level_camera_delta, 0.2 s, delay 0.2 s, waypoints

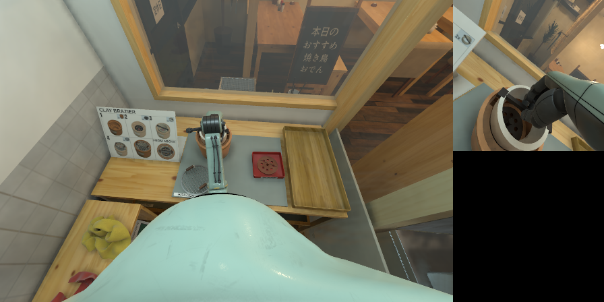R -71 676 575, 0 99 15, 2 -15 99, 4, tips 20 44 148, 30 68 150, 9 67 150, -13 52 67. Camera 876, 0 84 55, 100 0 0

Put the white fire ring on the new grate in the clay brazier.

R501500497500500500496t501525490i498488495m498487493r500499501
